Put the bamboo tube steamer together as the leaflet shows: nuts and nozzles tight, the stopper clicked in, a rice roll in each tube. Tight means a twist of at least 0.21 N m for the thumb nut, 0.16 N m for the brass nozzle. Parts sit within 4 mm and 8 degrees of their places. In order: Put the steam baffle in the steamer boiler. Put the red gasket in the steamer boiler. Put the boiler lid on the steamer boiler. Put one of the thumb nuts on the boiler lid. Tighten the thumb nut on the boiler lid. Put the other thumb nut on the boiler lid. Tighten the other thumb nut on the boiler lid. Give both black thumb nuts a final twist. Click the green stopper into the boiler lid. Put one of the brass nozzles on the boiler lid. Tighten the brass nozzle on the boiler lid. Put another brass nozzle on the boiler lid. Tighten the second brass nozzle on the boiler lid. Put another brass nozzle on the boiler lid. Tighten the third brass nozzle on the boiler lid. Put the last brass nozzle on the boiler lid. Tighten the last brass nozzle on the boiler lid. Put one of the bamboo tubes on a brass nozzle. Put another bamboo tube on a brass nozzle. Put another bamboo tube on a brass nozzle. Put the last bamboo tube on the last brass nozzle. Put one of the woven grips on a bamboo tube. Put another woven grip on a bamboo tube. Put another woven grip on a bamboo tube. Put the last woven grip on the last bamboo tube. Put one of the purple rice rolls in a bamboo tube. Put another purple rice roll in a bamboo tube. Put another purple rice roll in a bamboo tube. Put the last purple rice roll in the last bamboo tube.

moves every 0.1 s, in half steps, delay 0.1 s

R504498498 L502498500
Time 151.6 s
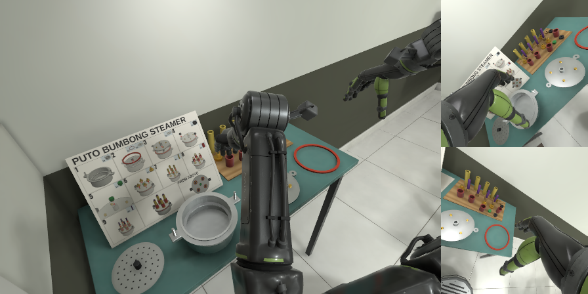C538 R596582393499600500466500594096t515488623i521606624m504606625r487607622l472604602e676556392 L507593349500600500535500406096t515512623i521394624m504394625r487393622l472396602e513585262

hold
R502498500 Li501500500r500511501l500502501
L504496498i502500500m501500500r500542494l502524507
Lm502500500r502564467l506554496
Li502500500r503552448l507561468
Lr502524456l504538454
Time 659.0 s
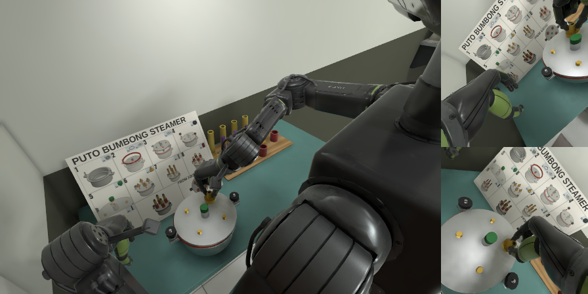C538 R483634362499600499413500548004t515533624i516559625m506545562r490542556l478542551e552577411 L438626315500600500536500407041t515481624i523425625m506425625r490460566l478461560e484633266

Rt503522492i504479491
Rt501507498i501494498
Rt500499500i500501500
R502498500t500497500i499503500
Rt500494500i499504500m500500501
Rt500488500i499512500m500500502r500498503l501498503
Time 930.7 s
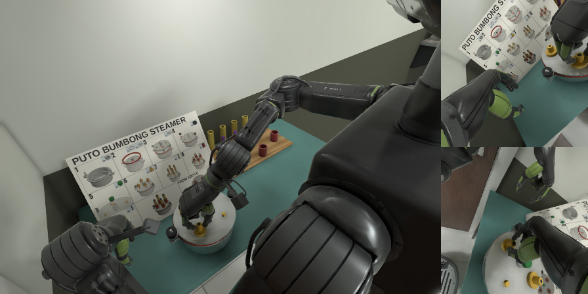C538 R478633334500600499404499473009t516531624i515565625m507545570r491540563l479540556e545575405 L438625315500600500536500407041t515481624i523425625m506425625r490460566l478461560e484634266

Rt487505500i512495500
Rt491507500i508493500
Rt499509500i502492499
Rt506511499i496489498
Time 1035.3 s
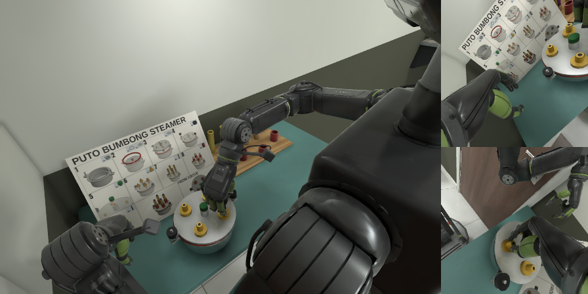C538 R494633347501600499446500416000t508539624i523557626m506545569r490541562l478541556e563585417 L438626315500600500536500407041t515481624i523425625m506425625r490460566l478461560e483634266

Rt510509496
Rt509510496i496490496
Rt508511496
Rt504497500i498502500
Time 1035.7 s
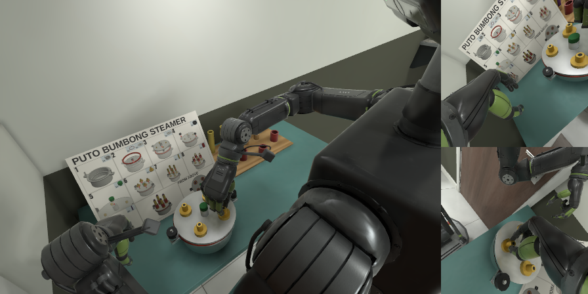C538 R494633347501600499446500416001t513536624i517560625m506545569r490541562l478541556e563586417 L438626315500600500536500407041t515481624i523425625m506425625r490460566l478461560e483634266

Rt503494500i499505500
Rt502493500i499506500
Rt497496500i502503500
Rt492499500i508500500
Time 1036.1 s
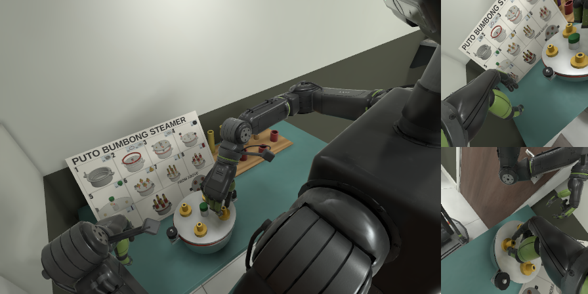C538 R494633348501600499446500416010t516530624i515565625m506545569r490541562l478541556e563586417 L438626315500600500536500407041t515481624i523425625m506425625r490460566l478461560e483634266

Rt488504500i512496500
Rt488507500i511494500
Rt494508500i505493499
Rt503510500i498491499
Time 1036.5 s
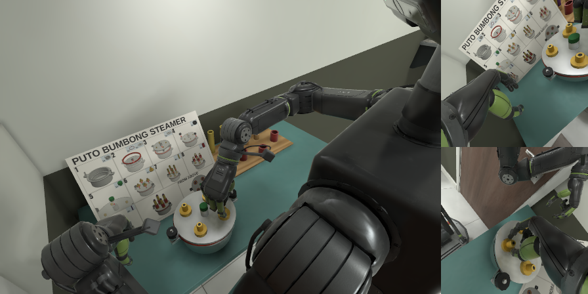C538 R494633347501600499446500416004t502534624i528561625m506545569r490541562l478541556e563586417 L438625315500600500536500407041t515481624i523425625m506425625r490460566l478461560e483634266

Rt509512499i494488497
Rt512508500
Rt510506499i496492497
hold
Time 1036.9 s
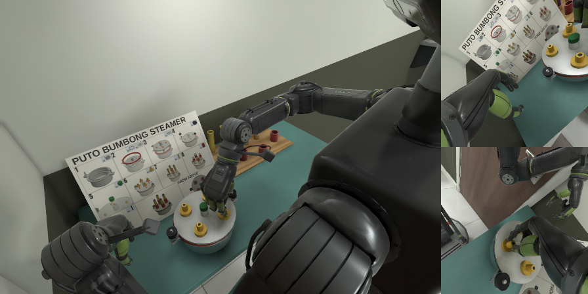C538 R494633347501600499446500416000t505540625i525556625m506545569r490541562l478541556e563586417 L438626315500600500536500407041t515481624i523425625m506425625r490460566l478461560e483634266

Rt510507498i496492497
Rt511507497i495492496
Rt512508497i495492496
Ri496491496
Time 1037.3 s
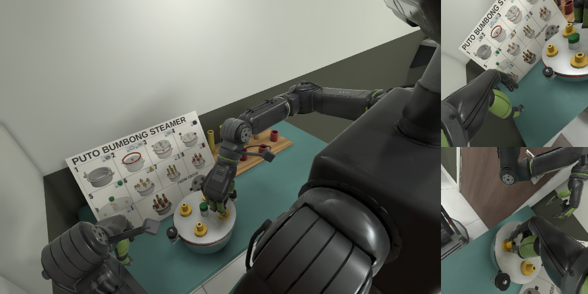C538 R495633347501600499446500416000t506538624i522557625m506545569r490541562l478541556e563586417 L438625315500600500536500407041t515481624i523425625m506425625r490460566l478461560e483634266

Rt513510497i496491497
hold
Rt510497501i496503500
Rt508494501i499504500
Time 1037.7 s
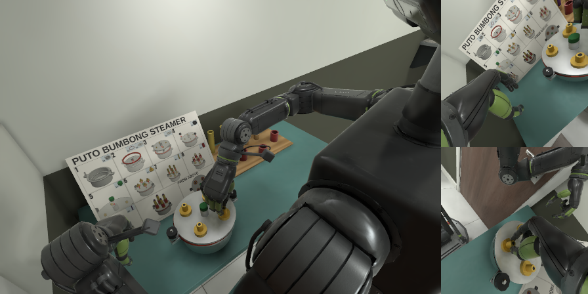C538 R494633347501600499446500416000t509537624i516560626m506545569r490541562l478541556e563586417 L438626315500600500536500407041t515481624i523425625m506425625r490460566l478461560e483634266

Rt507492501i499505500
Rt502496500i501504500
Rt494498500i506501500
Rt488503500i510498500
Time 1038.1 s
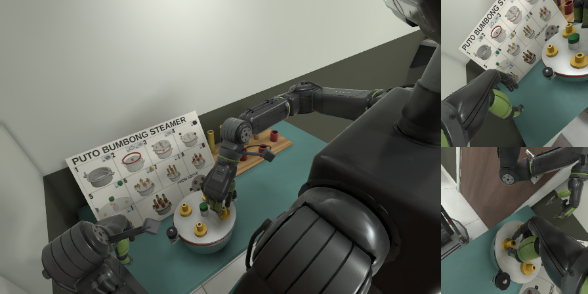C538 R495633347501600499446500416011t516530625i516565626m506545569r490541562l478541556e563586417 L438625315500600500536500407041t515481624i523425625m506425625r490460566l478461560e483634266

Rt487506500i512494500
Rt492508499i508493499
Rt500509499i501492499
Rt507511498i495489497
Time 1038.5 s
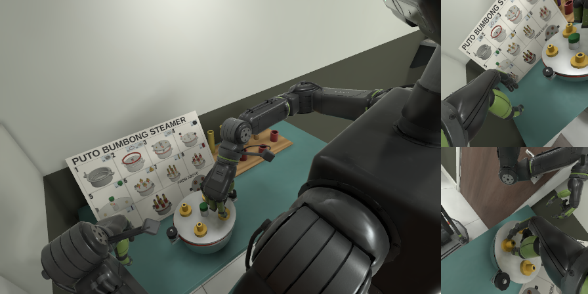C538 R494633347501600499446500416001t502536625i529559625m506545569r490541562l478541556e563586417 L438626315500600500536500407041t515481624i523425625m506425625r490460566l478461560e483634266

Rt510512498i494488496
Rt510506500i496492498
Ri496493498
Rt509505499i496493497
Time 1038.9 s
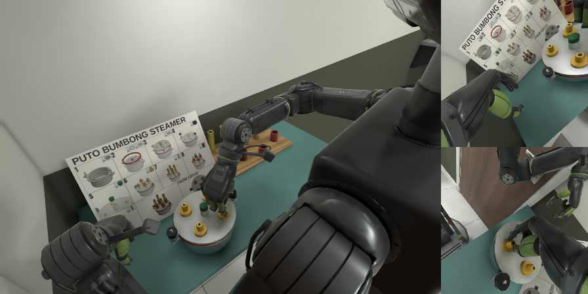C538 R494633347501600499446500416000t506541624i525556625m506545569r490541562l478541556e563586417 L438625315500600500536500407041t515481624i523425625m506425625r490460566l478461560e483634266

Rt510505498
Ri496492496
Rt511506498
Rt511506498i496491496
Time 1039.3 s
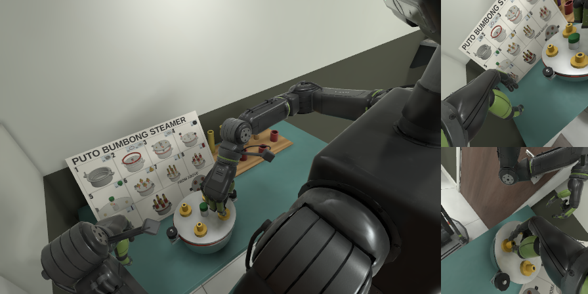C538 R494633347501600499446500416000t506540623i523557625m506545569r490541562l478541556e563586417 L438626315500600500536500407041t515481624i523425625m506425625r490460566l478461560e483634266

hold
Ri497491497
Rt509505499i499492497
Rt506497500i500499499
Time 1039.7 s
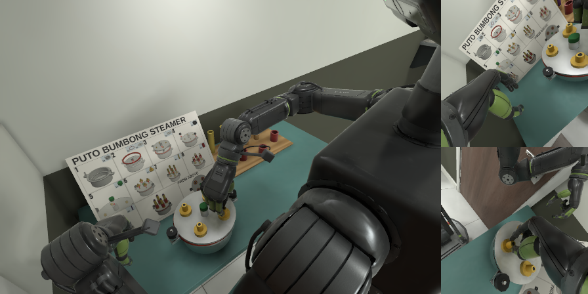C538 R494633347501600499446500416000t508540623i519559625m506545569r490541562l478541556e563586417 L438626315500600500536500407041t515481624i523425625m506425625r490460566l478461560e483634266

Rt503490501i501506500
hold
Rt503493501i499504500
Rt503497501i498502500
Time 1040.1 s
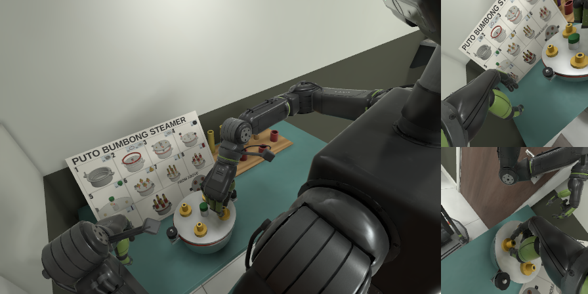C538 R495633348501600499446500416009t511531624i520564625m506545569r490541562l478541556e563586417 L438625315500600500536500407041t515481624i523425625m506425625r490460566l478461560e483634266

Rt504499500i497501500
Rt499500500i501500500
Rt500499500i499500500m500499502r500500501
Rt501499500i497500500m500499504r500500502l500499503
Ri497500500m500499504
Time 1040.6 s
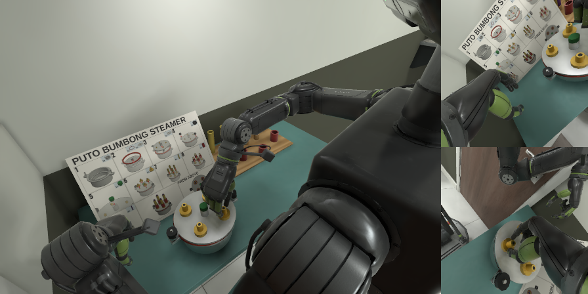C538 R494633347501600499446500416011t512529624i518565625m506545570r490541563l478541556e563586417 L438626315500600500536500407041t515481624i523425625m506425625r490460566l478461560e483634266

R504496500t502498500i499501500m500500502r500500502
R504492500i500501500m500500502
R502488500500498500500t501496500i500504500m500500501r500499502
R502484500500496500500
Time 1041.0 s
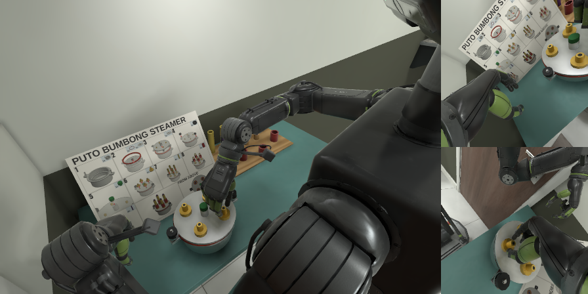C538 R494633347501600499446500416013t515527624i516567625m506544573r490541565l478540559e563585417 L438626315500600500536500407041t515481624i523425625m506425625r490460566l478461560e483634266

R502484500500490500500t500496500i499503500
R502486500500476500500
R504492500500466500500t500497500i500502500
R504494500500464500500i500502500e481496489
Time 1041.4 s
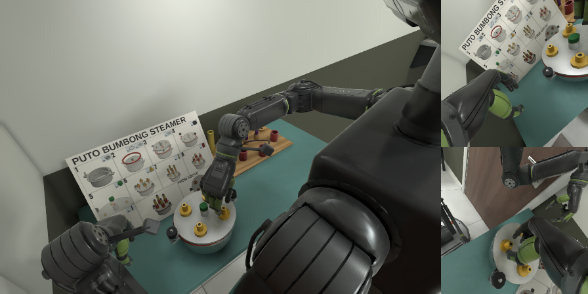C538 R494630347501600499454500411018t515523624i515570625m506544574r490540566l478540559e562584417 L438625315500600500536500407041t515481624i523425625m506425625r490460566l478461560e483634266

R502494500500464500500t500497500i500503500
R502494500500464500500
R504494498500462500500t500497500i500503500
R504494500500462500500
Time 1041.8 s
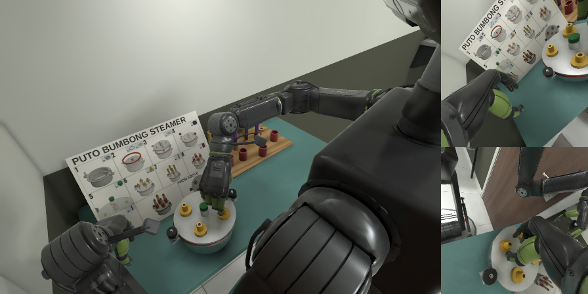C538 R494629347501600500480500402023t515521624i515573625m506544574r490540566l478540559e558584414 L438626315500600500536500407041t515481624i523425625m506425625r490460566l478461560e483634266

R502494500500464500500t500498500i500502500
R502494502500468500500
R504494502500472500500t500498500i500501500
R504494500500478500500t500499500i500501500
